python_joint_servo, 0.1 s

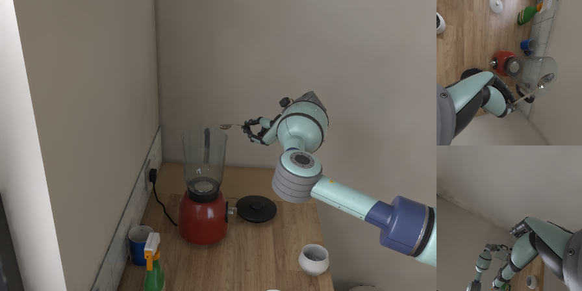R joints 42 24 0 129 -91 71 -89, 421 -81 1398, -30 95 8, 95 31 -8, 96, tips 15 -12 123, 21 106 124, 4 106 125, -13 107 122. L joints 122 71 -114 90 51 -88 -125, 573 651 1282, 65 75 -10, 31 -14 94, 0, tips 15 -41 124, 24 -53 125, 6 -53 125, -10 -43 56. Torso joints 508. Camera -649 676 1876, 88 5 -48, 7 -100 3
right.servo_j([0.738, 0.419, -0.001, 2.255, -1.582, 1.241, -1.560])
right.gripper.move(0.096)
right.move_thumb(0.015, -0.012, 0.123)
right.move_index(0.021, 0.106, 0.124)
right.move_middle(0.004, 0.106, 0.125)
right.move_ring(-0.013, 0.107, 0.122)
left.servo_j([2.134, 1.241, -1.993, 1.574, 0.887, -1.528, -2.182])
left.gripper.move(0.000)
left.move_thumb(0.015, -0.041, 0.124)
left.move_index(0.024, -0.053, 0.125)
left.move_middle(0.006, -0.053, 0.125)
left.move_ring(-0.010, -0.043, 0.056)
torso.move(0.508)

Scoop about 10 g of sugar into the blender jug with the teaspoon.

right.servo_j([0.738, 0.419, 0.000, 2.255, -1.581, 1.241, -1.561])
left.servo_j([2.108, 1.237, -1.983, 1.468, 0.886, -1.436, -2.263])
left.move_thumb(0.015, -0.055, 0.118)
left.move_index(0.022, -0.045, 0.121)
left.move_middle(0.005, -0.047, 0.122)
left.move_ring(-0.010, -0.042, 0.056)
